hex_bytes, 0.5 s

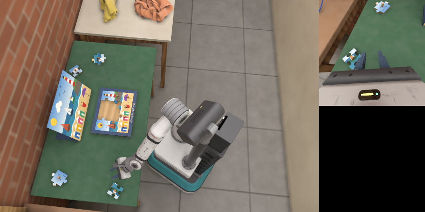R -241 1470 209, -66 72 -18, -28 -2 96, 34. Base. Camera 1560, 1 92 39, 100 -1 0

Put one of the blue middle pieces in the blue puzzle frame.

6483FD84D6FB9B0900B07800800800
